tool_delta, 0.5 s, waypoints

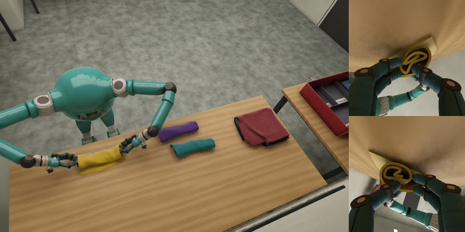R -485 1289 503, 80 55 26, -51 37 78, 21, tips 0 -20 145, 12 19 146, -12 18 146. L -218 1289 589, -80 54 -27, 6 -37 -93, 16, tips 0 17 145, 12 -17 147, -12 -16 146. Base. Camera 2130, 7 83 55, 100 -8 0

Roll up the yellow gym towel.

R503501491500500500501t500498500i500502500m500502500 L503499491501501500499t500500500i500500500m500501499 B500500500
